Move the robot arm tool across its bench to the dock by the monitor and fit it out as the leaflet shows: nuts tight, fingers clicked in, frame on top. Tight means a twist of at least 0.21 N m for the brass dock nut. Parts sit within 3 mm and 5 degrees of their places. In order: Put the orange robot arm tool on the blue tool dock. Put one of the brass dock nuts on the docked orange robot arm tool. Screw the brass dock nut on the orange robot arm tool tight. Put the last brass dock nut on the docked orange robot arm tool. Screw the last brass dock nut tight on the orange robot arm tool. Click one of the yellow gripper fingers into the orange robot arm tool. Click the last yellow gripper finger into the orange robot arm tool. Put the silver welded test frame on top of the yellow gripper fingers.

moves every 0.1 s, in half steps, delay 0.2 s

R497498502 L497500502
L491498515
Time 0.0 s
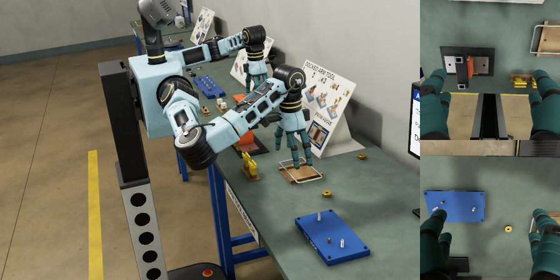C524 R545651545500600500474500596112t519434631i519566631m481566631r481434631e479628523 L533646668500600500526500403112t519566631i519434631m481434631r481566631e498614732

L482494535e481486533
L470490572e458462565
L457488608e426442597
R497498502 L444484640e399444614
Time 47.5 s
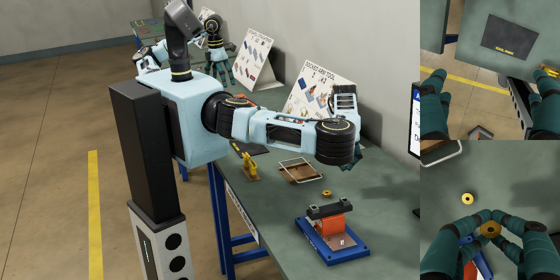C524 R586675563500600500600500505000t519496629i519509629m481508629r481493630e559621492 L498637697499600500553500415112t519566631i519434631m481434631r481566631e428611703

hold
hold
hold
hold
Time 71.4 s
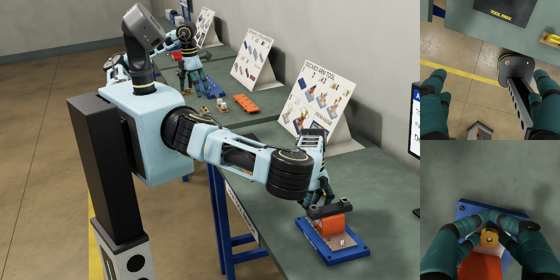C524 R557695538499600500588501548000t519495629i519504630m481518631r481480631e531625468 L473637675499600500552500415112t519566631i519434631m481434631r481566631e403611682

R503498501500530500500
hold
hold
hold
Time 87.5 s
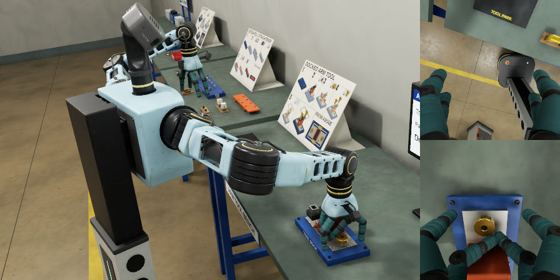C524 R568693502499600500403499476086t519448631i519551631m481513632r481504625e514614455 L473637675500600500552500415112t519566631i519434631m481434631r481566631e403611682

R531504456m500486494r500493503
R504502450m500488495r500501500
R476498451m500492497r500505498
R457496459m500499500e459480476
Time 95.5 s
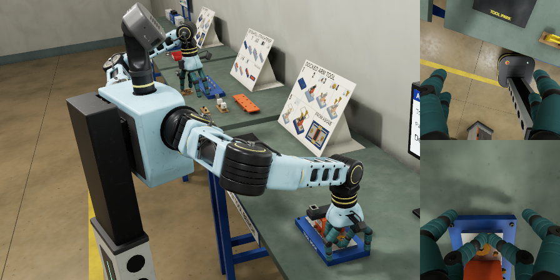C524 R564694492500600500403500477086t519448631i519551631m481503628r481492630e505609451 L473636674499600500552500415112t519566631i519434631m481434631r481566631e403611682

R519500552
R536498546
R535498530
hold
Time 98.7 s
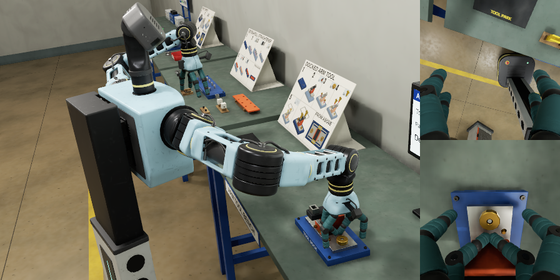C524 R567693503500600500403500476086t519448631i519551631m481505629r481493630e513613454 L473637675499600500552500415112t519566631i519434631m481434631r481566631e403611682

Rt500512500i500489500
R501496497500498500500t500512500i500489500
R505500492500482500500t500512500i500489500
R510502486500462500500t500510500i500488500
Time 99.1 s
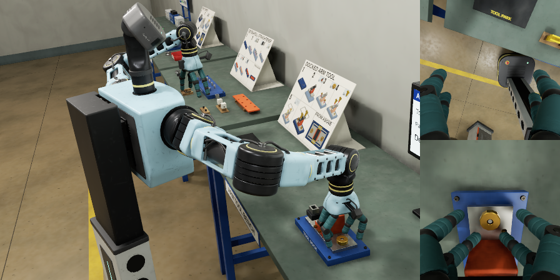C524 R567693503500600500403500476061t519462631i519540631m481526631r481474631e513613454 L473637675499600500552500415112t519566631i519434631m481434631r481566631e403611682

R515504483502438499500t500505499i500490499m500490498r500509498
R515504483502422499500t500502500i500496500m500501500r500499500
R515504483501416497500t500501500i500498500m500501500r500499500
R513504487501420497500
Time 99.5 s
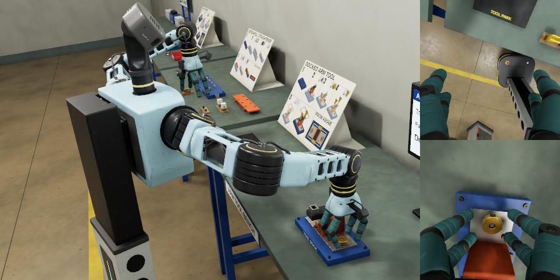C524 R569693501500600501413500450040t519472631i519528631m481523630r481477630e513613454 L473637675499600500552500415112t519566631i519434631m481434631r481566631e403611682

R510502489499444498500
R504500495500468500500
hold
hold
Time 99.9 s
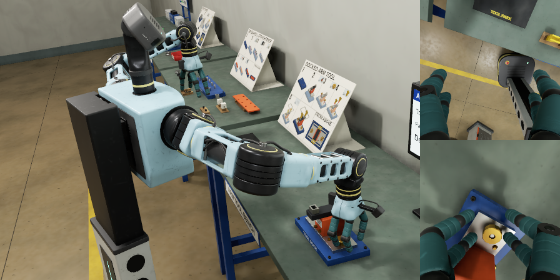C524 R571694499500600500435500424040t519472631i519528631m481527631r481473631e514613455 L473637675499600500552500415112t519566631i519434631m481434631r481566631e403611682

hold
hold
R498500497t500505500i500495500m500495500r500504500
R498502497
Rt500505500i500495500r500504500
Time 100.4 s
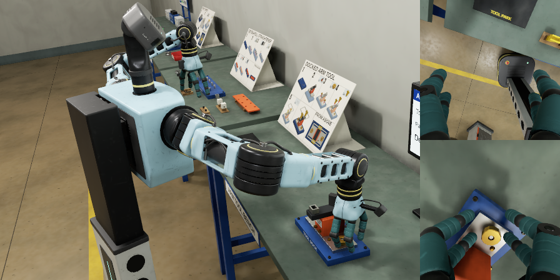C524 R571694499500600501437500422038t519473631i519527631m481527631r481473631e514613455 L473637675499600500552500415112t519566631i519434631m481434631r481566631e403611682

Rt500505500i500495500m500495500r500504500
Rt500505500i500495500m500496500r500504500
R499498498t500505500i500495500m500496500r500504500
Rt500505500i500495500m500501500r500504500
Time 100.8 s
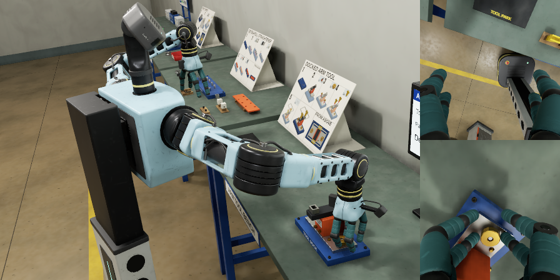C524 R571694499500600501437500422025t519480631i519521631m481522631r481478631e514613455 L473637675499600500552500415112t519566631i519434631m481434631r481566631e403611682

Rt500505500i500495500r500499500
Rt500505500i500495500r500499500
Rt500505500i500495500
Rt500505500i500495500
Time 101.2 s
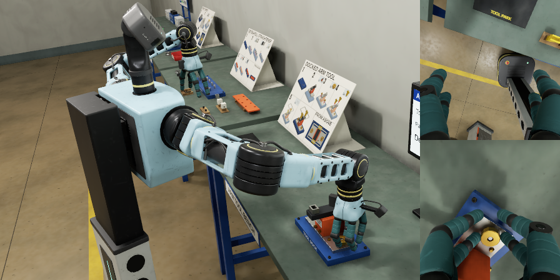C524 R571694499500600501437500422014t519485631i519516631m481523631r481478631e514613455 L473637675499600500552500415112t519566631i519434631m481434631r481566631e403611682

Rt500505500i500495500
Rt500505500i500495500
Rt500505500i500495500
Rt500505500i500495500
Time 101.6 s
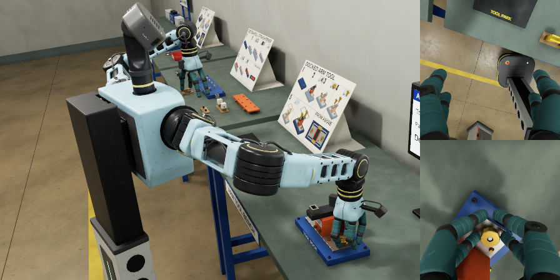C524 R571694499500600501437500422003t519491631i519510631m481523631r481478631e514613455 L473637675499600500552500415112t519566631i519434631m481434631r481566631e403611682

R497500499500502500500t500501500i500498500m500498500r500502500
R496500498500514500500t500507496i500488494m500487496r500513496
R495500496500526500500t500502500i500496499m500495500r500505500
R494500494500536500500t500504498i500493497m500494498r500506498e495504496
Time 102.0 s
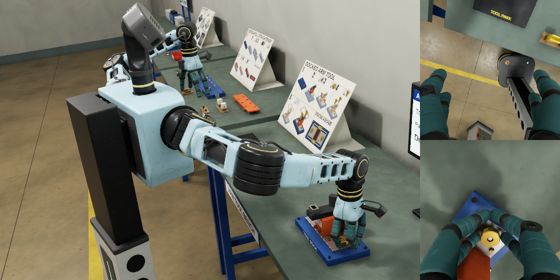C524 R571694499500600501436500423000t519494631i519507631m481522631r481479631e514613454 L473637675499600500552500415112t519566631i519434631m481434631r481566631e403611682

R494500494500540500500t500513493i500479489m500479492r500521492
R492500495499542498500t500522486i500467477m500466482r500534482
R492500495500544500500t500525483i500463471m500462477r500538477
R492498495500544500500t500524484m500463478
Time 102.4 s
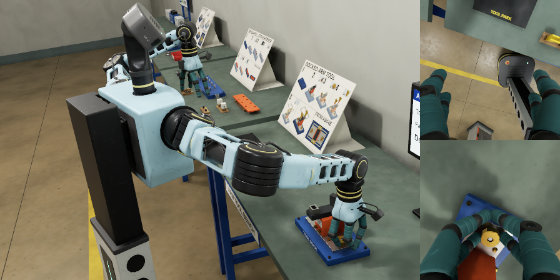C524 R570694498500600500420500440000t519496630i519506631m481520631r481481631e513613454 L473637675499600500552500415112t519566631i519434631m481434631r481566631e403611682

R492498495500544500500t500523485
R491498496500542500500
R492500498500542500500
R492500498500534500500
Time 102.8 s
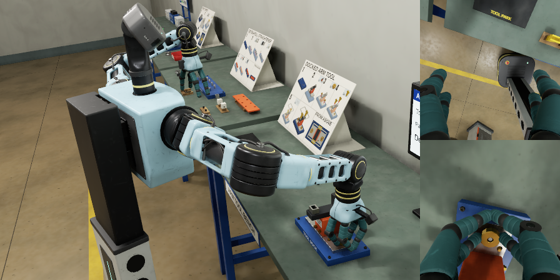C524 R570694497500600500409500458000t519497630i519506631m481519630r481481631e512612454 L473637675499600500552500415112t519566631i519434631m481434631r481566631e403611682

R492498503500526500500
R493498504500518500500r500536479
R492498505500516500500
R492498505500514500500
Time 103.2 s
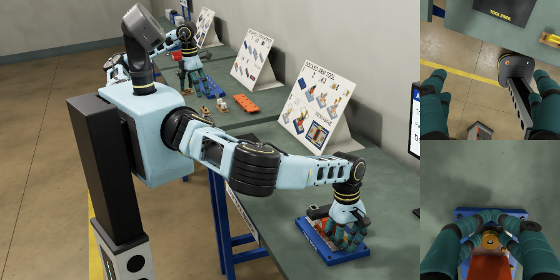C524 R569695496500600500403500475000t519497630i519506631m481519630r481482630e511612453 L474636674499600500552500415112t519566631i519434631m481434631r481566631e403611682

R493498507500514500500
R493498507500514500500m500464479
R493498507502514499500
R493498507502516499500
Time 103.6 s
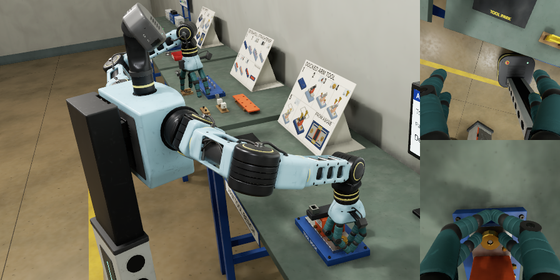C524 R569695496500600500402500483000t519497630i519506631m481519630r481482630e511612453 L474636674499600500552501415112t519566631i519434631m481434631r481566631e403611682

R493498507500516500500
R498498504500496500500
R499498503
R499498503500490500500
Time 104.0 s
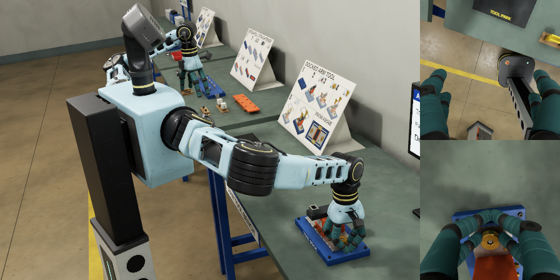C524 R569695496501600500401501487000t519497630i519506631m481519630r481482630e511611453 L473636674499600500552500415112t519566631i519434631m481434631r481566631e403611682

hold
hold
R493498504500516500500
R490498504500530500500
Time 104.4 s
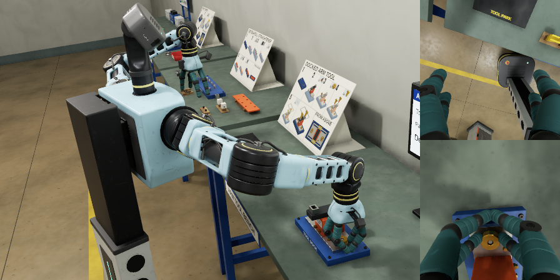C524 R569695496501600500401501484000t519497630i519506631m481519630r481482630e511611453 L473637675499600500552500415112t519566631i519434631m481434631r481566631e403611682

R490498504500530500500
hold
hold
Rm500467480
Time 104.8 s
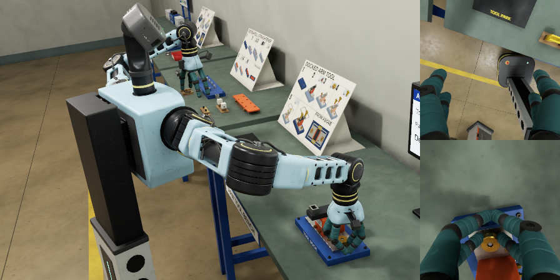C524 R568695494500600499400500498000t519497630i519506631m481516629r481484630e510611453 L474636674499600500552501415112t519566631i519434631m481434631r481566631e403611682

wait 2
Rt500519487i500468476m500470483r500530482
R499494513t500503496i500487490m500485493r500515493
Rt500483501i500512499m500504500r500496500
R499492513t500478502i500522501m500512502r500488502
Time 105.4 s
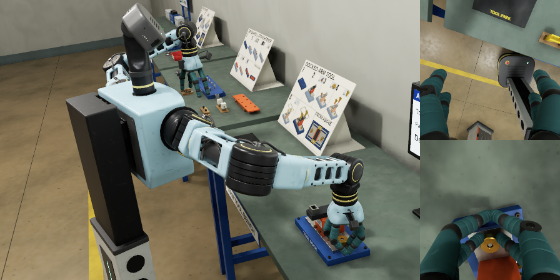C524 R568695494500600499400500499000t519496629i519506630m481516629r481484630e510611453 L473636674499600500552501415112t519566631i519434631m481434631r481566631e403611682

R498490511t500479502i500522502m500512501r500487501
R497492507500496500500m500511501r500488501
R499496503500478500500m500505500r500495500
R505498504500456500500m500501500r500499500
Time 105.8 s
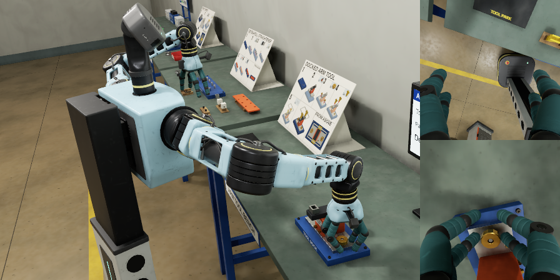C524 R568694497500600499400500498035t519474631i519525631m481528631r481472631e510611453 L473637675499600500552500415112t519566631i519434631m481434631r481566631e403611682

R507500507501438502500m500498500r500502500
R509498511501432502500
R505498508501450502500
R502498503500470500500
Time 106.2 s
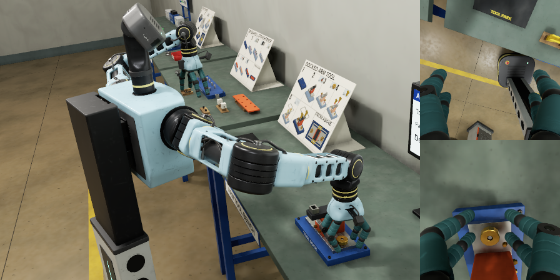C524 R569694497500600500404500471039t519472631i519528631m481529631r481471631e512612454 L473637675499600500552500415112t519566631i519434631m481434631r481566631e403611682

hold
hold
hold
hold
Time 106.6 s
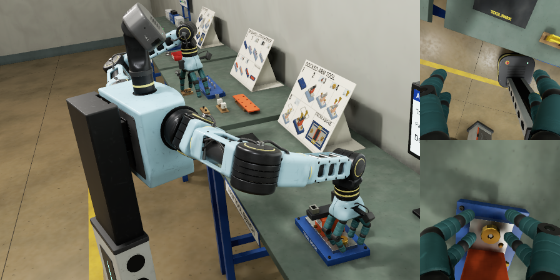C524 R569693498500600500409500458039t519472631i519528631m481528631r481472631e512612454 L473637675499600500552500415112t519566631i519434631m481434631r481566631e403611682

R499502498t500505500i500495500m500495500r500505500
R500504496
R498504494i500495500r500505500
Rt500505500i500495500m500495500r500505500
Rt500504500i500495500m500495500r500505500
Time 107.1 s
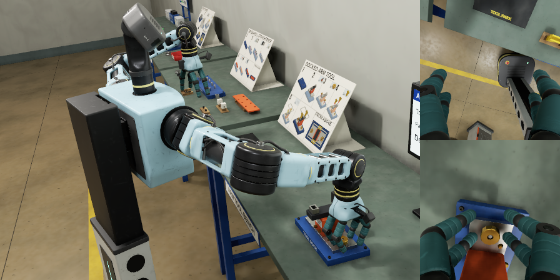C524 R570694497500600500409500458031t519477631i519524631m481524631r481476631e512612454 L473637675499600500552500415112t519566631i519434631m481434631r481566631e403611682

Rt500505500i500495500r500505500
Rt500505500i500495500m500495500r500499500
Rt500504500i500495500m500501500r500499500
R497500499t500504500i500495500m500501500
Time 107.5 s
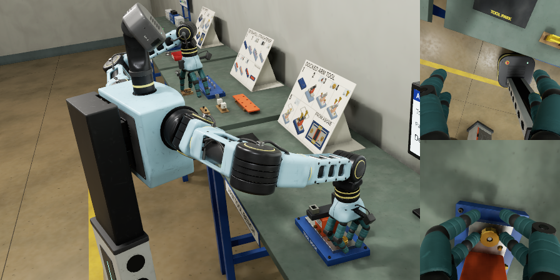C524 R570694497500600500409500458022t519481631i519519631m481521631r481478632e512612454 L473637675499600500552500415112t519566631i519434631m481434631r481566631e403611682

Rt500504500i500495500
Rt500504500i500495500
Rt500504500i500495500
Rt500505500i500495500
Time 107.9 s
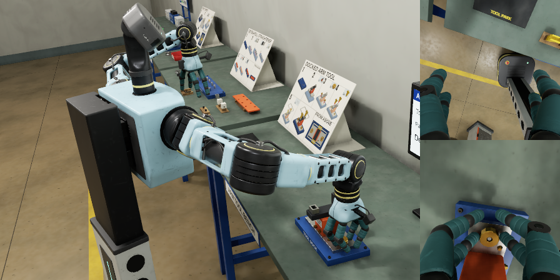C524 R569694497500600500409500458010t519487631i519513631m481522631r481477632e512612454 L473637675499600500552500415112t519566631i519434631m481434631r481566631e403611682

Ri500495500
Rt500505500i500495500
Rt500505500i500495500
Rt500502499i500497499m500495499r500505499
